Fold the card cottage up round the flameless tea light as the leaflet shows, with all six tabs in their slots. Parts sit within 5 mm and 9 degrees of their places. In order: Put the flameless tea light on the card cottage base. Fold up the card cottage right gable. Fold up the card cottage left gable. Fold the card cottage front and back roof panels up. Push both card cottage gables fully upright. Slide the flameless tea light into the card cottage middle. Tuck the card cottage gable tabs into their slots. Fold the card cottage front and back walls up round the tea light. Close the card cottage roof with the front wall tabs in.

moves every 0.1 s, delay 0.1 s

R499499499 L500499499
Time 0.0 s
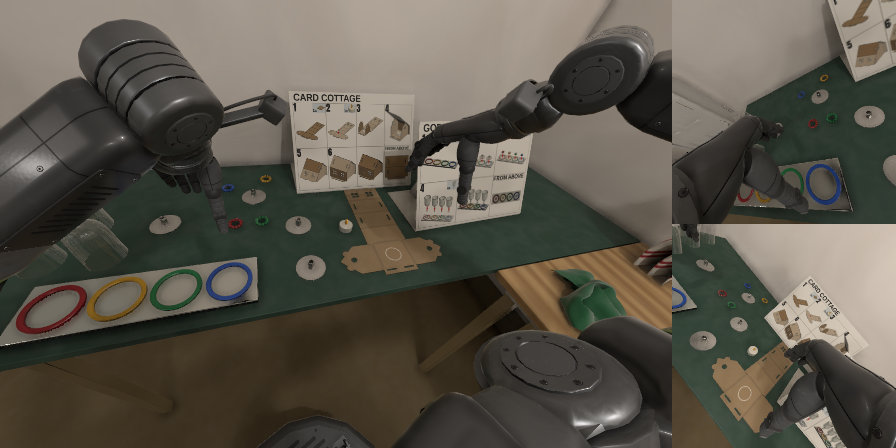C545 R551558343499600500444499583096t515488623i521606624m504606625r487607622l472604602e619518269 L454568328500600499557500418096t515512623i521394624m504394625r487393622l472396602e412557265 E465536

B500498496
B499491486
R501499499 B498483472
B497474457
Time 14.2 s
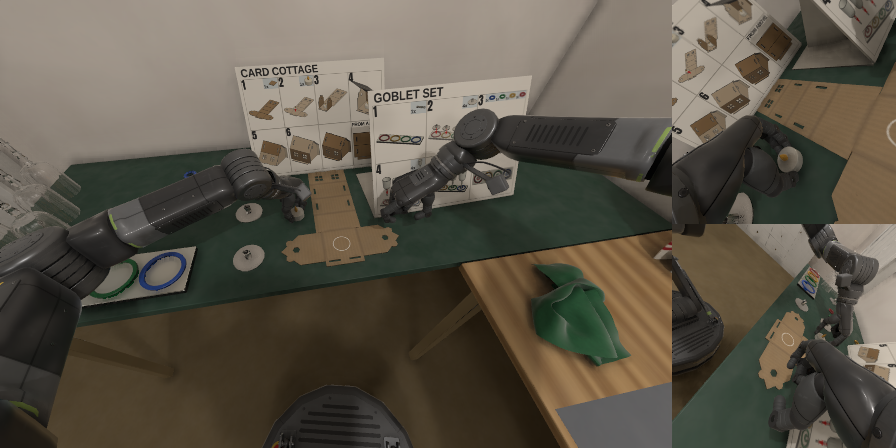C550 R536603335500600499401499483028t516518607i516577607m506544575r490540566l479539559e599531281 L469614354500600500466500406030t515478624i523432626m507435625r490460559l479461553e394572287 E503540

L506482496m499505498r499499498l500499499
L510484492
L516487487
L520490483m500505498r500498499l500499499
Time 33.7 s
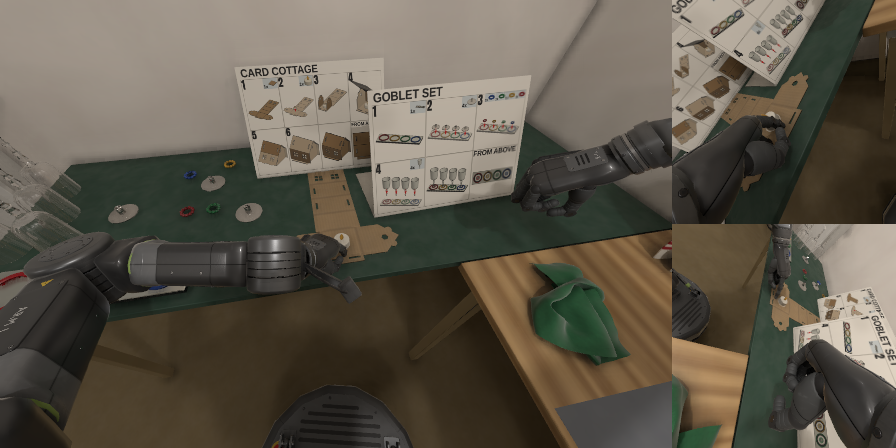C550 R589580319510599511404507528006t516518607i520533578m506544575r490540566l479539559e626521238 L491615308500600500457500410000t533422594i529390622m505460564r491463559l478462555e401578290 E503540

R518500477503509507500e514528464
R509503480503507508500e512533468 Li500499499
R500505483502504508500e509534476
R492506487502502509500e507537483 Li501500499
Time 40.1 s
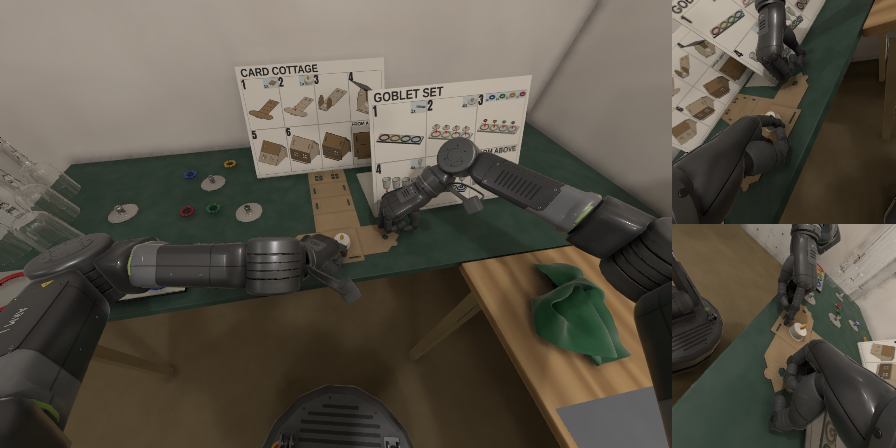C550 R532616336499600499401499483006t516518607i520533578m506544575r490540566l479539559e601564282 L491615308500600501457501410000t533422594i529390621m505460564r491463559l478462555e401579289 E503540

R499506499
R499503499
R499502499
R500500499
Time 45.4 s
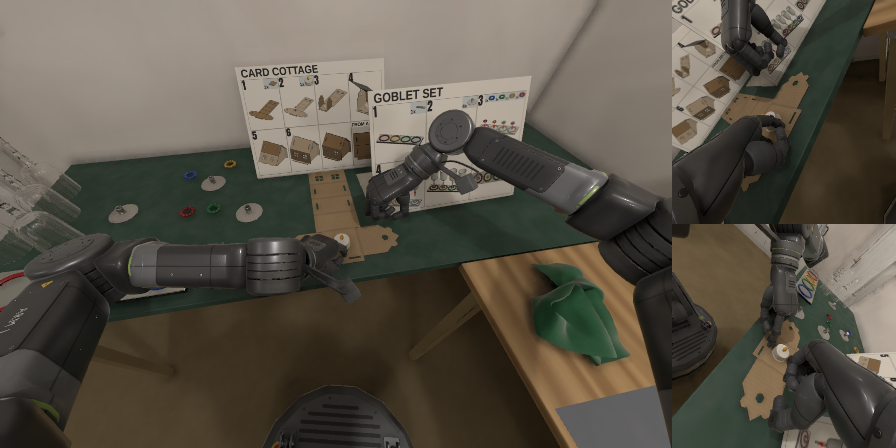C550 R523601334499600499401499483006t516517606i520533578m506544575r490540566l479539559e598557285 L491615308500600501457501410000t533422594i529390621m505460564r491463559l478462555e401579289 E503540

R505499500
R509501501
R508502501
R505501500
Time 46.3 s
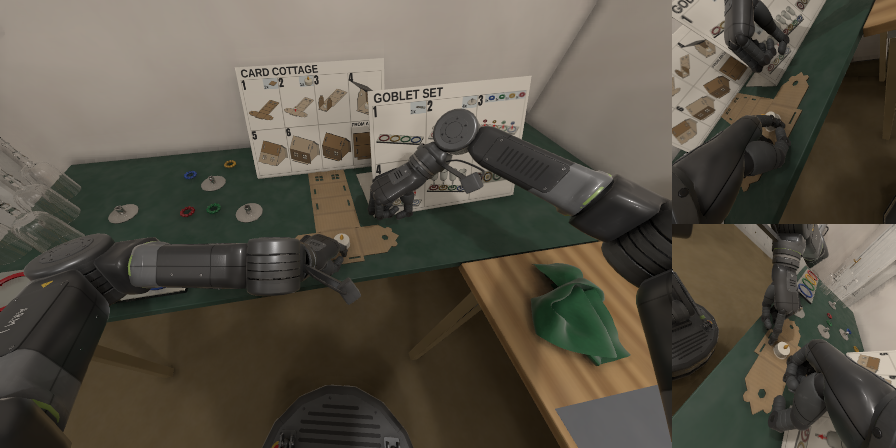C550 R525601334499600499401499483006t516517606i520533578m506544575r490540566l479539559e599558284 L491615308500600501457501410000t533422594i529390621m505460564r491463559l478462555e401579289 E503540

R515514502
R516517503
R513520503
R509521502
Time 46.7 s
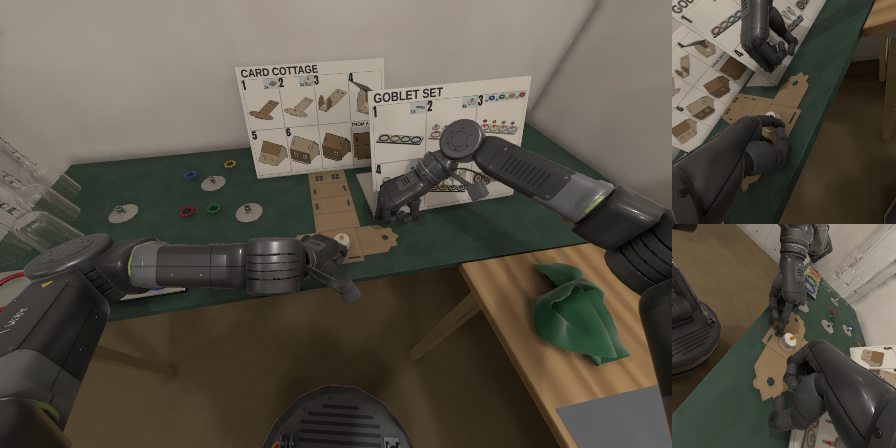C550 R531607335499600499401499483006t516517606i520533578m506544575r490540566l479539559e601560283 L491615308500600501457501410000t533422594i529390621m505460564r491463559l478462555e401579289 E503540

R504521500
R502519500e500506499
R500515499
R499511499
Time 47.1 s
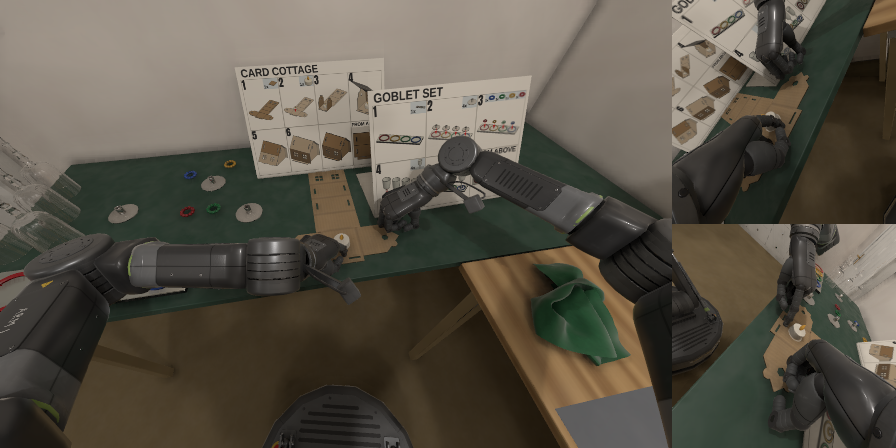C550 R532616336499600499401499483006t516517606i520533578m506544575r490540566l479539559e601564282 L491615308500600501457501410000t533422594i529390621m505460564r491463559l478462555e401579289 E503540

R498508499
R498506499
R497503499 Li500502501
R497501498
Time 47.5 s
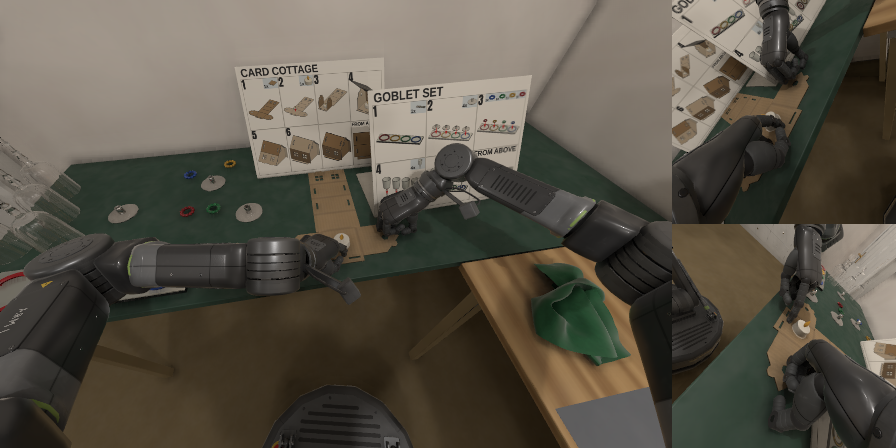C550 R532618336499600499401499483006t516517606i520533578m506544575r490540566l479539559e601565282 L491615308500600501457501410000t533422594i529390621m505460564r491463559l478462555e401579289 E503540

R496500498
R495500498
R495500498
Li500502500
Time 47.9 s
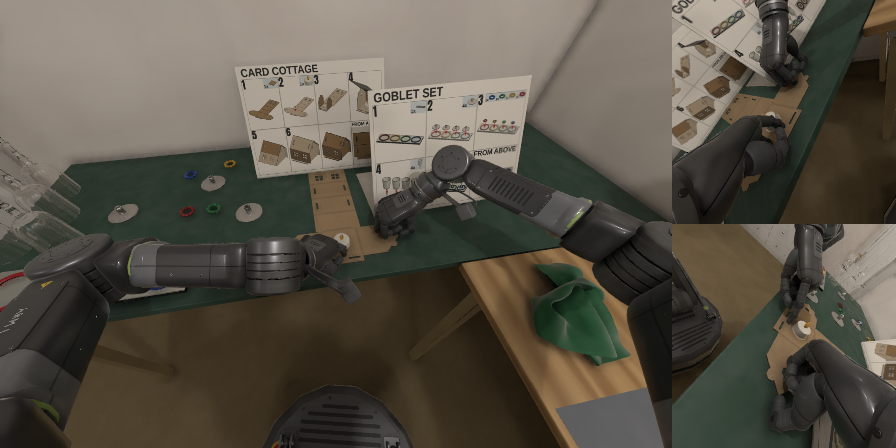C550 R530618335499600499401499483006t516517606i520533578m506544575r490540566l479539559e600566282 L491615308500600501457501410000t533422594i529390622m505460564r491463559l478462555e401579289 E503540

R498500499
R498500499
hold
R498500499 Li500503501
hold
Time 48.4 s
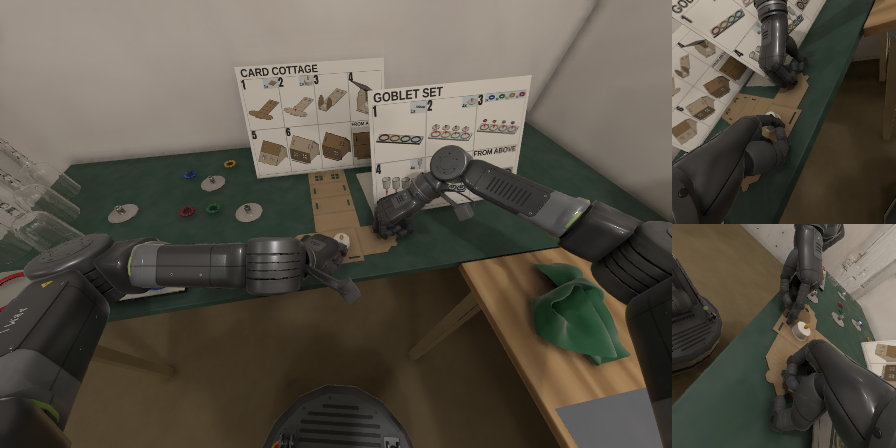C550 R530618335499600499401499483007t516517607i520533578m506544575r490540566l479539559e600566282 L491615308500600501457501410000t533422594i529390621m505460564r491463559l478462555e401579289 E503540

hold
Li500504502
Li500503502
R498498498
R498496498
R499494499 Li500502501
R499491499
R498489499
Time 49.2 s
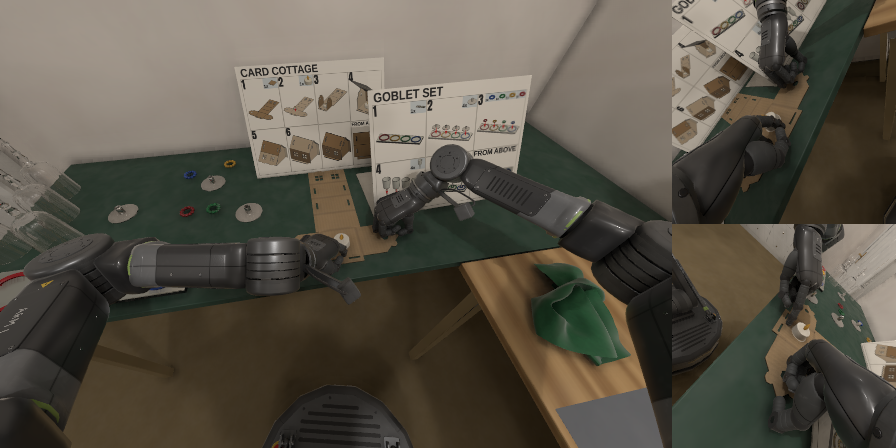C550 R529618335499600499401499483007t516517607i520533578m506544575r490540566l479539559e600565282 L491615308500600501457501410000t533422594i529391622m505460564r491463559l478462555e401579289 E503540

R497487499t500501500 Li500501500
R497485499
R495483498
R493481498
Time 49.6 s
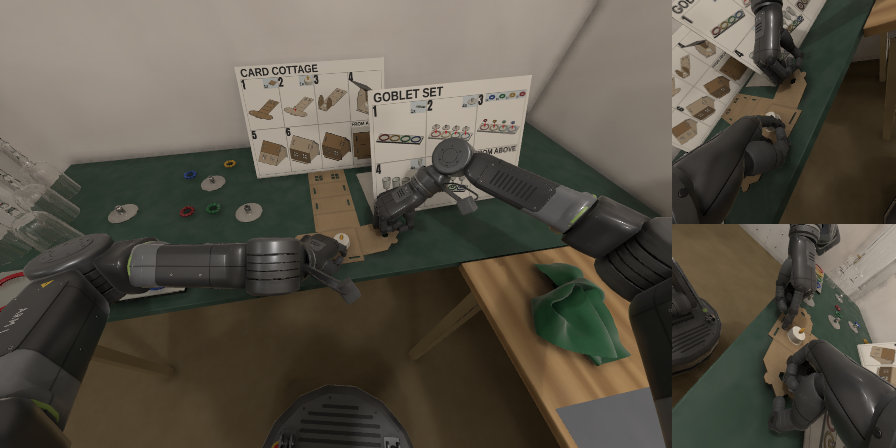C550 R529613335499600499401499483007t516517607i520533578m506544575r490540566l479539559e600563283 L491615308500600501457501410000t533422594i529390621m505460564r491463559l478462555e401579289 E503540

R491482498500500499500e497489504
R490482498500500498500
R488483498500500497500
R487484498501500496500 Li501501500
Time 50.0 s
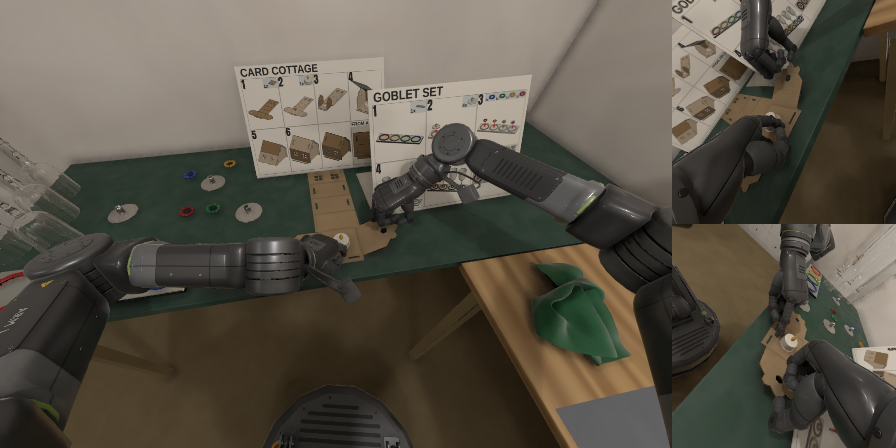C550 R526606335501600499401501483007t516516607i520533578m506544575r490540566l479539559e598559284 L491615308500600501457501410000t533422594i528390621m505460564r491463559l478462555e401579289 E503540

R485485498501500495500
R484485496501500495500
R483487496501500495500
R483489495501500495500
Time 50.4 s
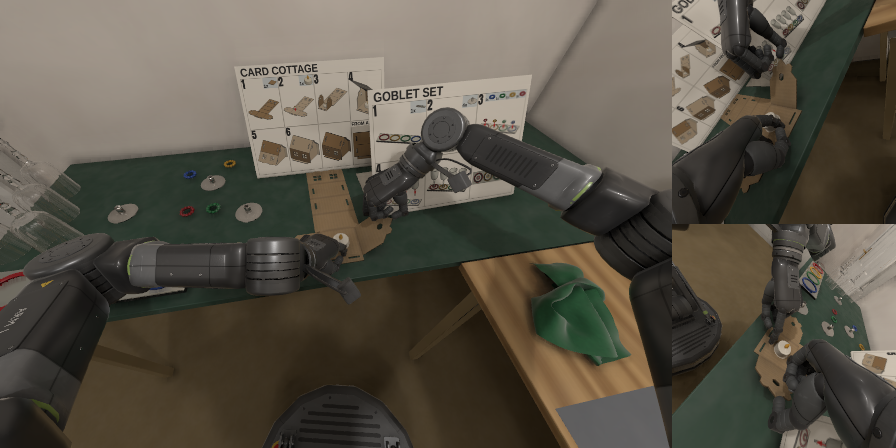C550 R521600334507600501402507484007t516516607i520533578m506544575r490540566l479539559e594554287 L491615308500600501458501409000t533422594i528390621m505460564r491463559l478462555e401579289 E503540

R483491495501500495500
R482493495501500495500
R481495495500500495500e484489508
R480496495500500495500 Li501502501
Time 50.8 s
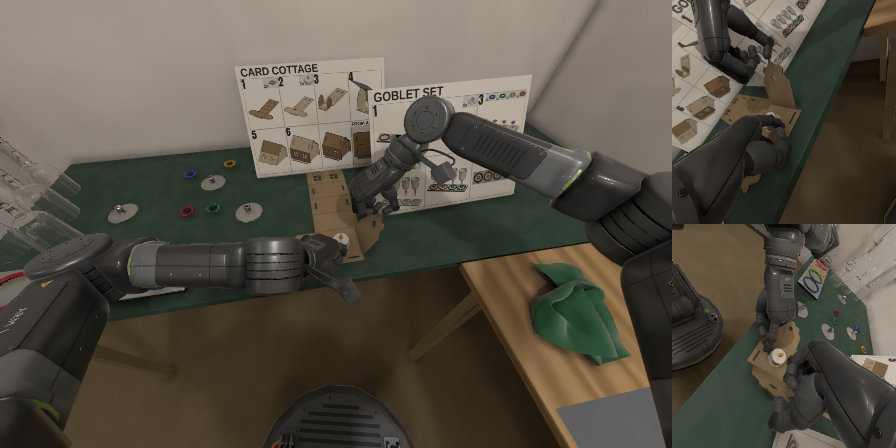C550 R515596333514599502402514484007t516517607i520533578m506544575r490540566l479539559e589550290 L491615308500600501458501409000t533422594i529390621m505460564r491463559l478462555e401578289 E503540

R481498495501500495500
R484500496501500496500
R487501496501500496500 Li501501501
R489502497
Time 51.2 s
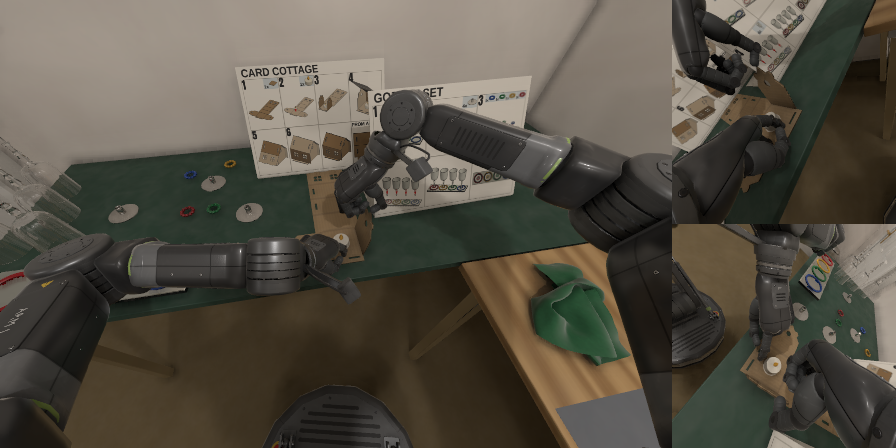C550 R509594332520598503403520484006t515517607i520533578m506544575r490540566l479539559e585548293 L491615308500600501458501409000t533422594i529390621m505460564r491463559l478462555e401579289 E503540

R490502497500500498500
R492502498
R495502498500500499500 Li501500500
R498502499
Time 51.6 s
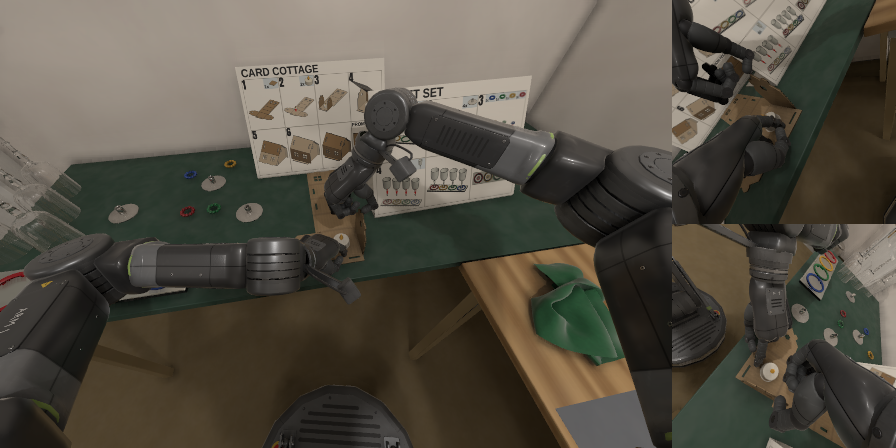C550 R505594331523597503404523484006t515518607i520533578m506544575r490540566l479539559e581547294 L491615308500600501458501409000t533422594i529390622m505460564r491463559l478462555e401579289 E503540

hold
hold
hold
R502500499
R503498499
